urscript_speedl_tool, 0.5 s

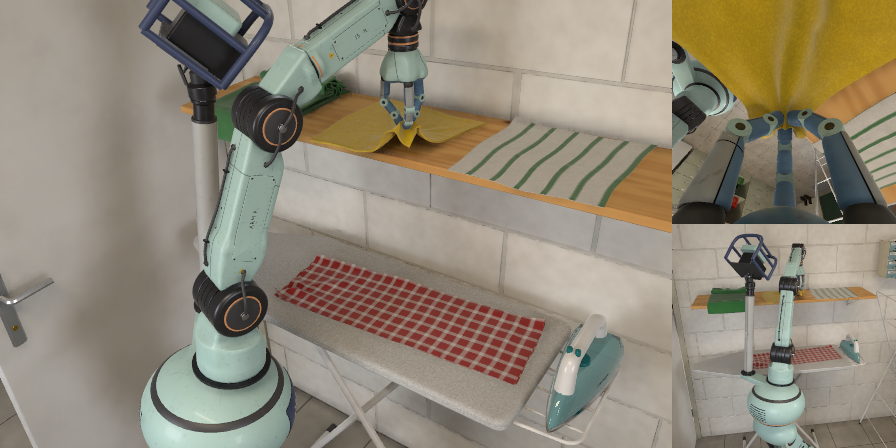R 107 474 1214, 0 100 0, 93 0 -38, 4, tips 0 -8 147, 9 6 147, -9 7 147. Camera 1866, -4 50 86, 100 7 0

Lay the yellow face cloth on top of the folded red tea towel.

speedl(in_tool([-0.005, -0.003, -0.007, 0.00, 0.01, -0.01]), a=5)
rq_move(176)
set_thumb([0.000, 0.000, 0.000])
set_index([0.000, 0.000, 0.000])
set_middle([0.000, 0.000, 0.000])
